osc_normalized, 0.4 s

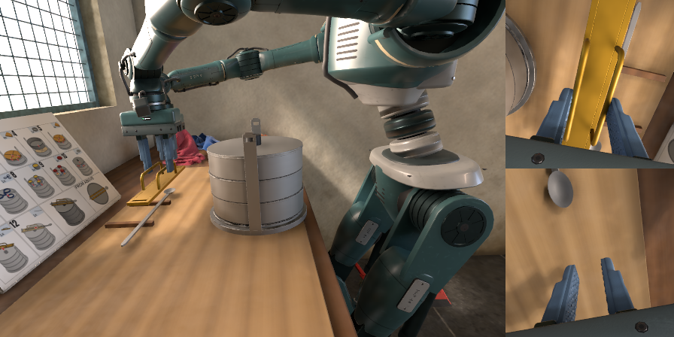R 601 -154 114, 0 0 -100, 100 -1 0, 26. L 534 97 146, 0 0 -100, 100 0 0, 37. Base. Camera 292 697 306, 6 -96 -28, -100 -5 -6

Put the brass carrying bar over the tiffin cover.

[0.000, 0.000, 0.000, 0.000, 0.000, 0.000, 0.53, -0.028, -0.005, 0.041, 0.000, 0.000, 0.000, 1.00, 0.000, 0.002, 0.000]
